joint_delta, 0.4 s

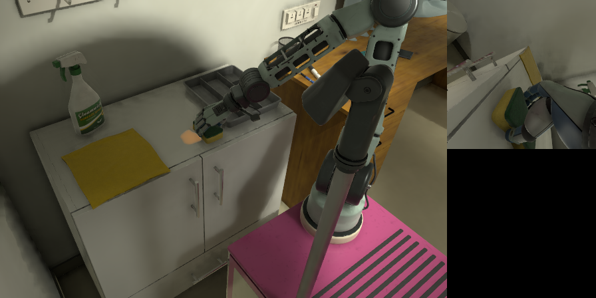R joints 66 34 98 142 -48 4 -29, 652 134 819, 42 9 -91, 1 99 10, 50, tips 11 6 104, 17 69 106, 3 68 105, -11 64 103, -23 64 92. Camera -134 652 1592, 60 -44 -67, -58 -81 2

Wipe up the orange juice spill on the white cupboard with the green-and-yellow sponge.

R481509481485498510495485t501506500i500497500m500499500r500498500l500500500
